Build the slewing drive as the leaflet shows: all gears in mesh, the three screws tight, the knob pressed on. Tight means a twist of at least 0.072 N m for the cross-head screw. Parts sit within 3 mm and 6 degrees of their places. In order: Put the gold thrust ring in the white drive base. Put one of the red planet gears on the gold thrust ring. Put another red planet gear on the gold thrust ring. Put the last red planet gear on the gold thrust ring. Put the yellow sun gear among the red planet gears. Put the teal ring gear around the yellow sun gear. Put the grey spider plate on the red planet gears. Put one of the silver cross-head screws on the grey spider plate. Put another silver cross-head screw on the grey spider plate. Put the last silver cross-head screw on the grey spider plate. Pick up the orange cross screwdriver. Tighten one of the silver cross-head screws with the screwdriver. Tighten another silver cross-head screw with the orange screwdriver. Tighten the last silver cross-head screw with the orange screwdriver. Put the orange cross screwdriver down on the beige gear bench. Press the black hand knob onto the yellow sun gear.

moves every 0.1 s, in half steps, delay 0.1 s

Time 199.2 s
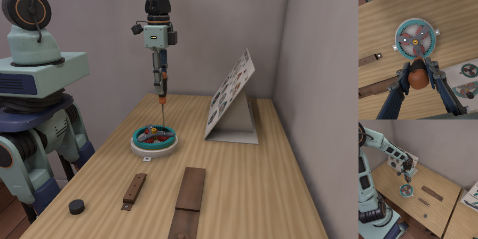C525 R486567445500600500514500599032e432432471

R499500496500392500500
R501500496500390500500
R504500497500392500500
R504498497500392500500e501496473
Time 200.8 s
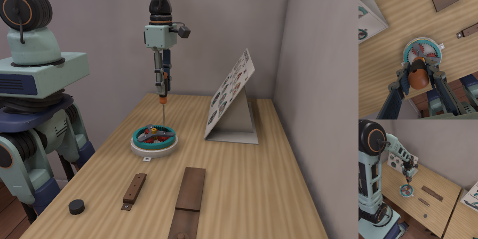C525 R488567447500600501464501407032e432428449

R498500500500500500500
hold
R500500500
R500502500
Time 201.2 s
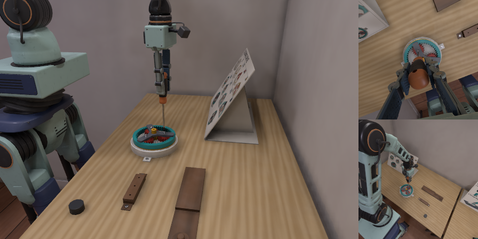C525 R488567447500600501465501406032e432428449

R500506500
R500508500
R500508500500502500500
R500506498500514502500
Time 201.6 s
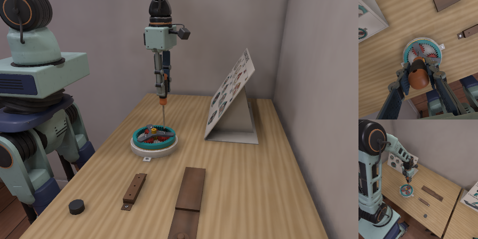C525 R488568447500600501465501406032e432429449

R500508498500534502500
R498508500498566502500
R494508501498594500500
R493508497500606500500
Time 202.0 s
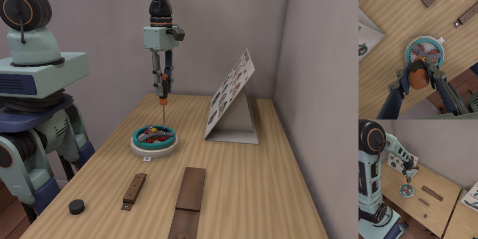C525 R489568446500600501433500425032e433429450

R496508499500606502500
R496508499500608502500
R496508503498608502500
R494508501500608502500
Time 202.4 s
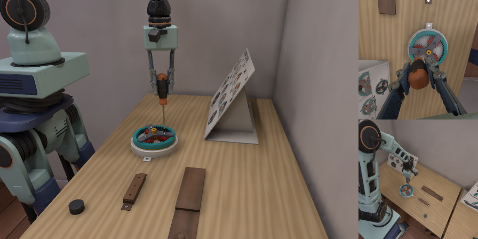C525 R488568445501600501400501496032e432429454

R496508501500608502500
R496508501500608502500e504508534
R494508503500610502500
R497508507498608502500
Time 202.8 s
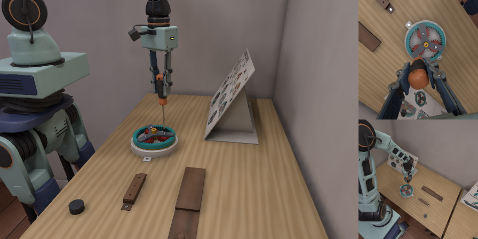C525 R487568445501600501429500570032e432430460

R497508507498608502500
R497508505500608502500e507512539
R499508504500608502500
R499508504500608502500
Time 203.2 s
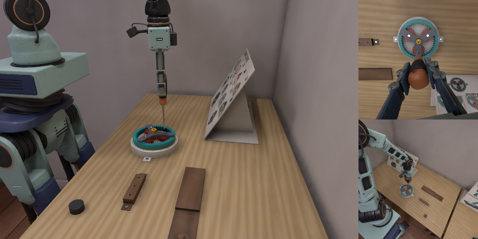C525 R486568445501600500501500600032e432431467

R501508504500608502500
R499508504500608500500e506520546
R500506502500608502500
R502506502500608502500
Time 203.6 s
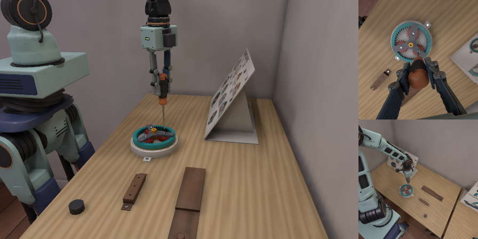C525 R486568446501600500574499568032e432434475

R502506502500608502500e510530553
R502506502498608502500
R502506502498608502500
R502506500498608502500
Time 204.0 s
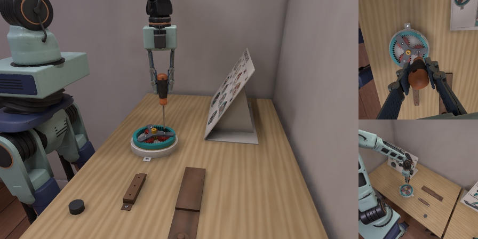C525 R486568447500600500600500493032e434439485

R502506500498608502500
R502506500498606502500e510544553
R502506498498606502500
R502506498498608502500
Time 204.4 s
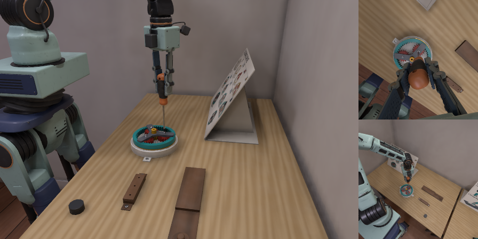C525 R487568447500600500564500423032e435446495

R500506498498610502500e510546543
R496506499498608500500
R496506499498602500500e508554545
R497506496500568502500
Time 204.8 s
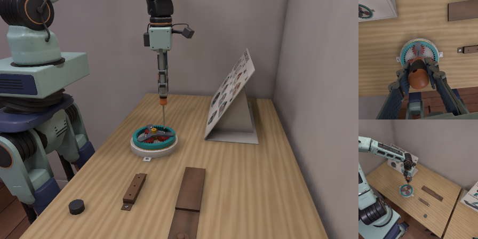C525 R488568447501600500488500401032e437455504

R498506498500532502500e509530517
R500506502498512502500
hold
hold
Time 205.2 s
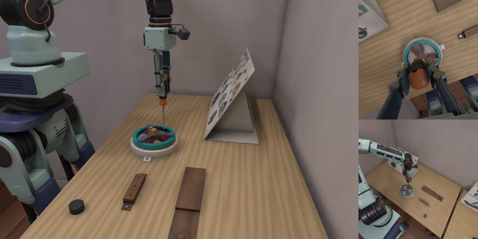C525 R488568447500600500465500406032e438461508

hold
R498502500
R498498500
R498494500
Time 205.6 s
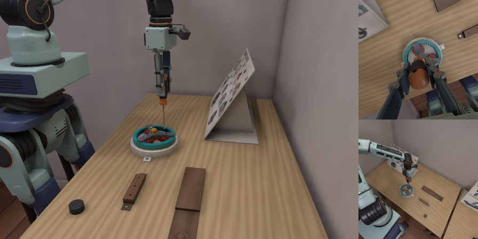C525 R488568447500600500465500406032e438461509

R500492500500492502500
R502494502500454502500
R501498504500412500500
R500498500502396500500
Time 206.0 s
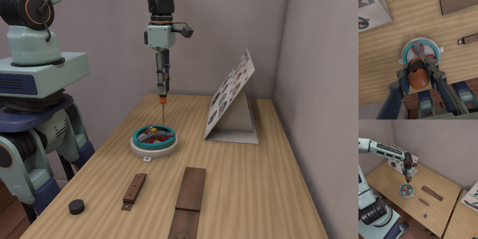C525 R488567447499600500489500401032e437459507

R498498500502394500500e492460465
R499500506500390500500
R497500505500392498500
R498498502500392500500
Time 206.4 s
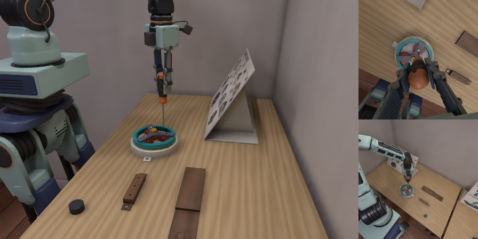C525 R487567448499600500565500424032e435450500

R496498499502390500500e494462456
R496500503500390500500
R494500503500392500500
R496500501500392500500
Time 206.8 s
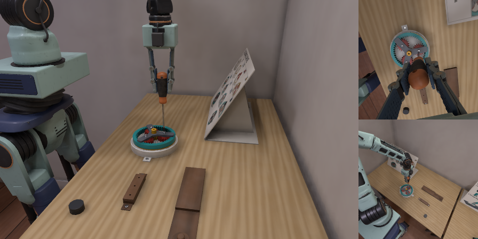C525 R486567447500600499600500498032e433441490

R495500497502392500500
R496498499500390500500e496476454
R498498498500392500500
R498500498500392500500
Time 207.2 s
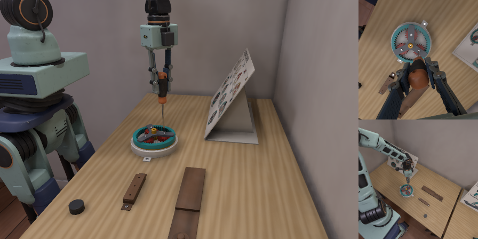C525 R485567446500600500569500572032e432435479

R499500496500392500500
R497500496500392500500e499488464
R499498496500390500500
R499498496500392500500
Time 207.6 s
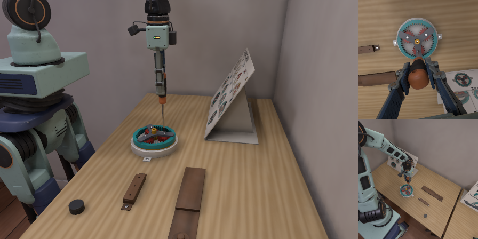C525 R486567445501600500494500600032e431431470

R501500496500392500500
R504500497500390500500e501496473
R504498497500392500500
R504500499500392500500
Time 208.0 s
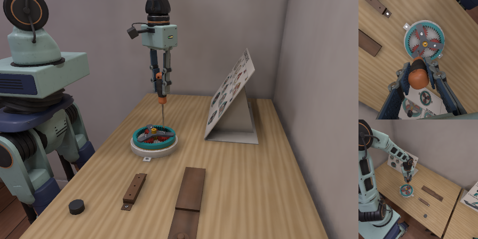C525 R487567445500600500422500563032e431429462

R504500499500390500500
R506500499500390500500
R506498497502392500500e500498480
R504500499502392500500
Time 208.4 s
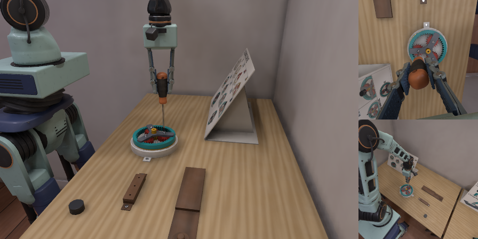C525 R488567445500600500401500485032e432429456

R501500504500392498500
R500500502500392498500
R501498504500396500500
R503498504500430500500
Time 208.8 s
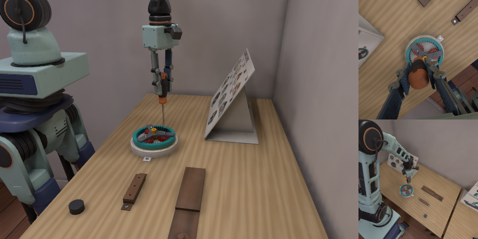C525 R488567446500600500444500417032e432428451

R500500502500468500500
R500500500
R500500500500498500500
hold
